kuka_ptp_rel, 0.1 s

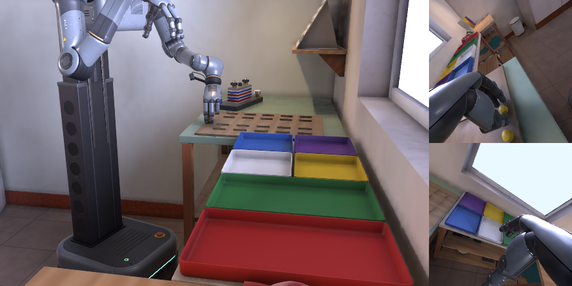R joints 11 18 -3 143 14 -115 20, 454 -247 1161, 0 0 -100, 100 0 0, 96, tips 17 -13 122, 29 106 123, 6 107 125, -18 107 121. L joints -5 37 -36 114 42 -52 -27, 405 120 828, 0 1 -100, -47 88 1, 22, tips 16 -28 123, 25 -66 125, 6 -66 125, -13 -40 67. Torso joints 786. Base. Camera 1195 -1297 1198, -46 85 -28, 88 47 0

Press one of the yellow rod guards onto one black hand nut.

L: PTP_REL {A1 0.13, A2 -0.05, A3 -0.02, A4 -0.16, A5 0.06, A6 0.01, A7 -0.03}
L: GRIP(13.8)
L: SET_thumb({thumb_x 0.0, thumb_y -1.4, thumb_z 0.1})
L: SET_index({index_x -0.3, index_y 2.6, index_z 0.1})
L: SET_middle({middle_x 0.0, middle_y 2.6, middle_z 0.1})
